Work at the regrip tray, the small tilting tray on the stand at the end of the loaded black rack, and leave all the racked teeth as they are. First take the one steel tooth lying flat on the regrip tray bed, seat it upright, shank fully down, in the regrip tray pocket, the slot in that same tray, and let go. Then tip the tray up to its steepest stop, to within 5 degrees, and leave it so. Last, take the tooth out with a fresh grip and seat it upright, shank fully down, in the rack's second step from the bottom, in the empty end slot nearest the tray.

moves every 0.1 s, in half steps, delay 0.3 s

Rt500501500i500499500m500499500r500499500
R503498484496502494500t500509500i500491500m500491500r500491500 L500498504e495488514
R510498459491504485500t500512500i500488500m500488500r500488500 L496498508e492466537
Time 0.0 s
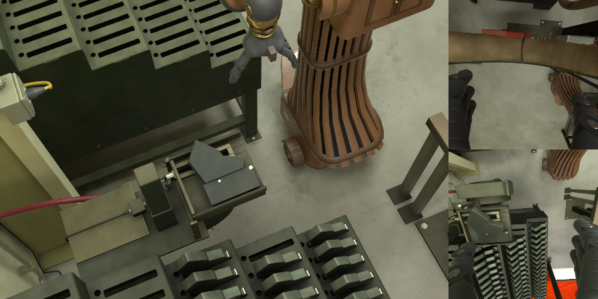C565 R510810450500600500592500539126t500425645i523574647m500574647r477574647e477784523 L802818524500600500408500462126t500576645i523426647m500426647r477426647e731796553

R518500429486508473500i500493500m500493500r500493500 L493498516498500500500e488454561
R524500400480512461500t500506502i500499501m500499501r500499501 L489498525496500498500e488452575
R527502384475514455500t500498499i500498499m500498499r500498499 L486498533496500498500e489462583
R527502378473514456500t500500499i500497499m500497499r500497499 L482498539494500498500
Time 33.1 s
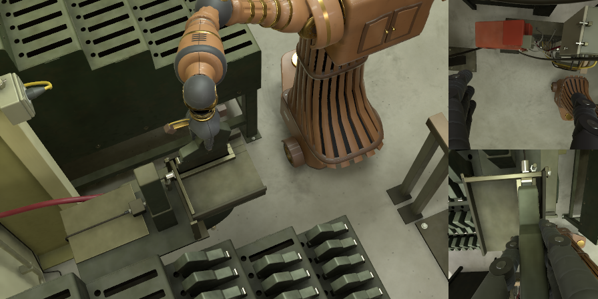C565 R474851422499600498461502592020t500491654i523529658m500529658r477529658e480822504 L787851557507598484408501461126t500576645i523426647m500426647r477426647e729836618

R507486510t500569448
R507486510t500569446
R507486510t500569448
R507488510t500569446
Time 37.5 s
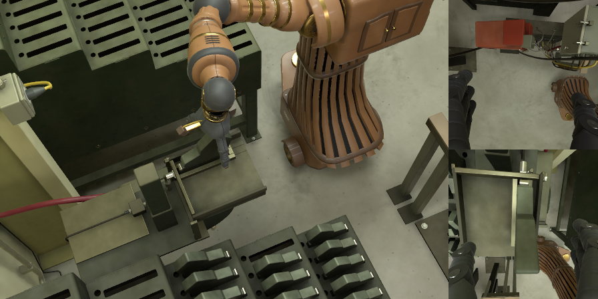C565 R477854425481598502447488584126t500425645i523573647m500573647r477574647e478824506 L788851558507598484408500461126t500576645i523426647m500426647r477426647e729836618

R538494506520462541500
R542502505520460539500
R544506503518458537500
R542514499518456535500
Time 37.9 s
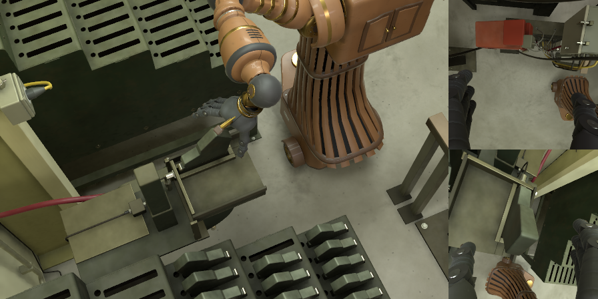C565 R484849428451587504433459562126t500424645i523573647m500574647r477574647e487813507 L788851558507598484408500461126t500576645i523426647m500426647r477426647e729836618

R542522497518456533500
R540532494518454531500
R539542488518452529500
R539554484518450527500
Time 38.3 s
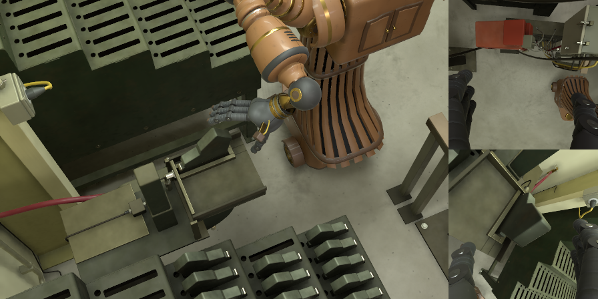C565 R493851428428569495433433532126t500424645i523573647m500574647r477574647e496805507 L788851558507598484408500461126t500576645i523426647m500426647r477426647e729836618

R537564482520452527500
R531582478520458525500
R520598473516466525500
R498606470508478530500
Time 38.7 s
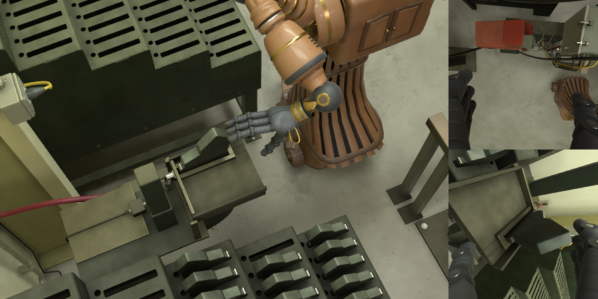C565 R501859425419555478443418503126t500424645i523573647m500574647r477574647e501802506 L788851558507598484408500461126t500576645i523426647m500426647r477426647e729836618

R476604471498490532500
R462586468484500539500
R456562465477504543500
R464540468476504539500
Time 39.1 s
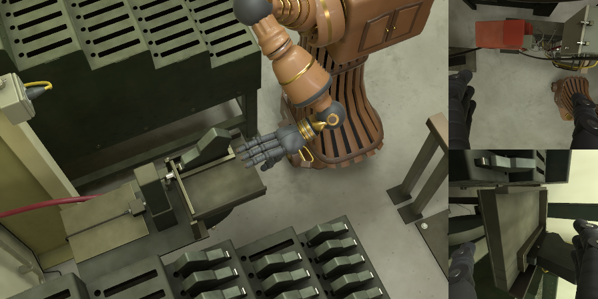C565 R504881419415538462467408480126t500424645i523573647m500574647r477574647e504807492 L788851558507598484408500461126t500576645i523426647m500426647r477426647e729836618

R474524475480504529500
R487510487487502517500
hold
R498498502
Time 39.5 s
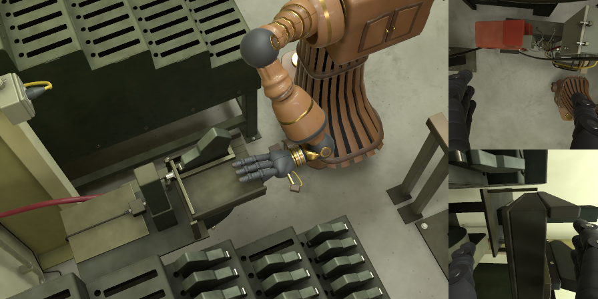C565 R496894411408506461495400496126t500424645i523573647m500574647r477574647e508822472 L788851558507598484408500461126t500576645i523426647m500426647r477426647e729836618

hold
hold
hold
hold
